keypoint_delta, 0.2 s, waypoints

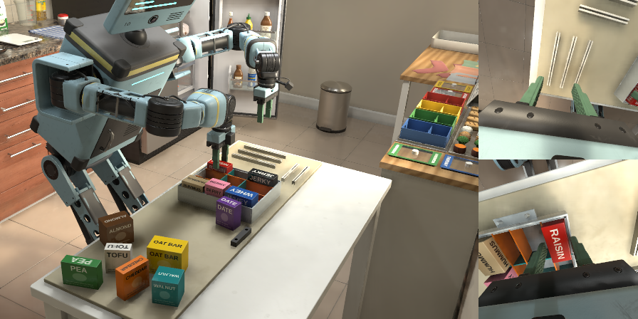R -25 788 1626, 1 100 1, 47 -1 88, 47. L 128 708 1864, 0 100 0, -48 0 -88, 56. Base. Camera 876, 2 43 90, 100 -5 0

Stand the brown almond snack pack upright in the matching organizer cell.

R492470489480500465519500534 L500500500
